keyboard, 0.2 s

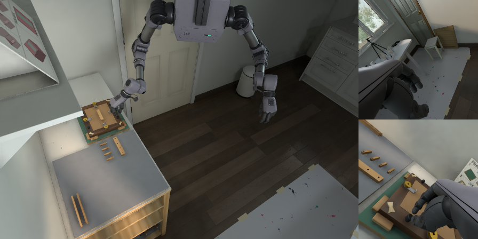R -318 1065 1002, -10 99 -5, -84 -11 -53, 0, tips 15 39 125, 21 56 126, 5 44 74, -11 40 66, -27 38 59. L 567 940 915, -1 100 -1, -3 1 100, 34, tips 15 -23 124, 23 -71 125, 5 -71 125, -11 -40 66, -27 -38 60. Base. Camera 1142, 6 73 68, 100 -8 0

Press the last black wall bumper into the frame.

R> thumb 0 2 0 index -1 -3 0
